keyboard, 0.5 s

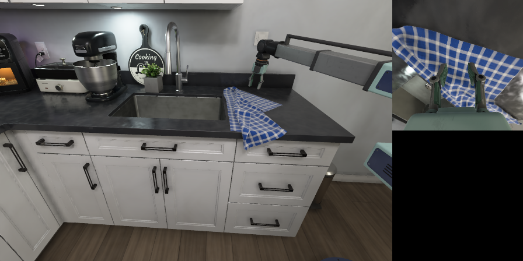R 369 319 1133, -7 99 11, 78 13 -61, 46. Base. Camera 1314, 0 50 87, 100 -1 0

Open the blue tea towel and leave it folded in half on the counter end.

> d58 f4 s78 k3 q18 l3
